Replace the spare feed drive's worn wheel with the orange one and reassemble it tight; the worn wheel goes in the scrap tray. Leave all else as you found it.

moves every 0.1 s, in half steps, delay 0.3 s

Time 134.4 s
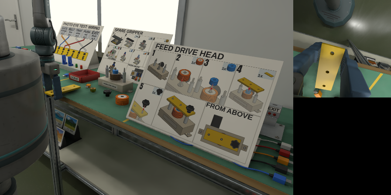C522 R398597472500600500419500559052e398438468

R502498499
R502498499
R502498499
R500498497
R500500497
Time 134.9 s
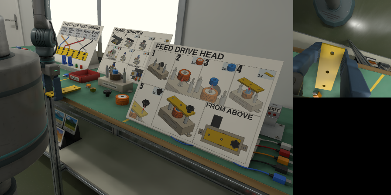C522 R398598472500600500419500559052e398439468

R499500496
R500500497
R500500497
R500500497
hold
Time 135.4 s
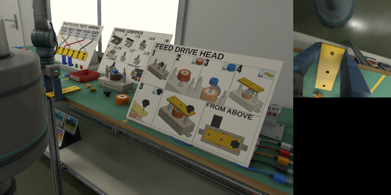C522 R398599472500600500419500559052e398439469

hold
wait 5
R500498497500500500515
hold
R499498498500500500507
hold
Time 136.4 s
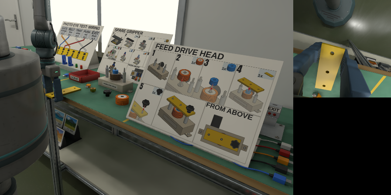C522 R398599472500600500419500559052e398440469

hold
hold
R500498497500500500504
hold
R500496497502500499506
